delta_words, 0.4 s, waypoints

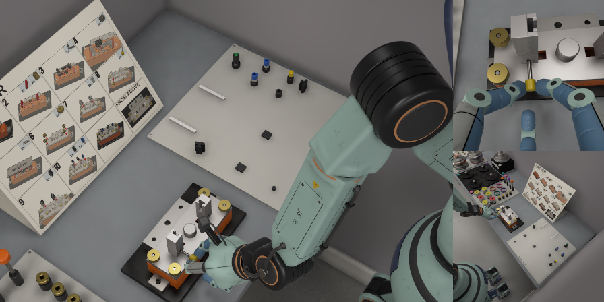R -52 1086 519, -57 74 34, 79 40 45, 26, tips 0 -11 147, 13 9 148, -31 17 147. Base. Camera 1153, 0 81 58, 100 0 0

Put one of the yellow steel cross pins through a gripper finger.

R left 3 away 2 close 15t500503499i496495498m500500500 B500500500
